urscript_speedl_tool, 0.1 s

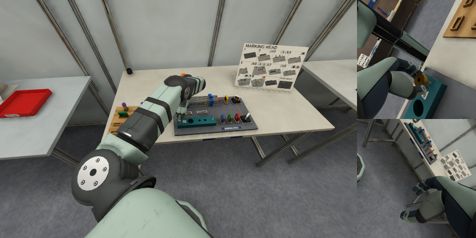R 542 470 -183, 0 100 0, -25 0 97, 51, tips 12 8 104, 20 71 105, 5 71 105, -8 34 56. L 7 570 461, 0 100 -2, 26 2 97, 21, tips 13 -24 104, 20 -59 105, 6 -58 105, -8 -36 47. Base. Head 40 52. Camera 652, 0 78 62, 100 0 0

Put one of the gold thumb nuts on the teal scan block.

speedl(in_tool([0.000, 0.000, 0.000, 0.00, 0.00, 0.00]), a=5) # right
rq_move(93) # right
set_thumb([0.000, 0.000, 0.000]) # right
set_index([0.000, 0.000, 0.000]) # right
set_middle([0.000, 0.000, 0.000]) # right
set_ring([0.000, 0.000, 0.000]) # right
speedl(in_tool([0.003, 0.000, 0.022, 0.00, 0.00, 0.00]), a=5) # left
rq_move(233) # left
set_thumb([0.000, 0.000, 0.000]) # left
set_index([0.000, 0.000, 0.000]) # left
set_middle([0.000, 0.000, 0.000]) # left
set_ring([0.000, 0.000, 0.000]) # left
set_base([0.000, 0.000, 0.00])
set_head([0.00, 0.00])
